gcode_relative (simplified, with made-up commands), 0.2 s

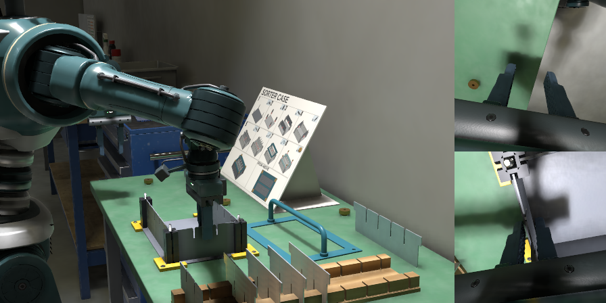R 330 -215 60, 0 0 -100, 16 99 0, 15. L 297 279 145, 0 0 -100, -99 17 0, 40. Base. Camera -230 -1357 529, 46 86 -23, 88 -48 -3

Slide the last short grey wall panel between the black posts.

T1 G91 G1 X-0.7 Y-0.2 Z2.8
